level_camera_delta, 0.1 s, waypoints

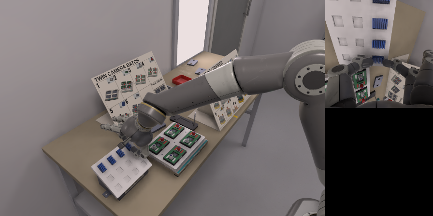R -131 627 615, -39 87 31, -68 -50 53, 22, tips 0 -26 158, 30 119 162, 0 19 160, -30 119 162. Base. Camera 739, 0 59 81, 100 0 0

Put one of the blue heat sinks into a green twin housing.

R500500500500500500485t500501499i500494504m500498499r500491507 B499500500
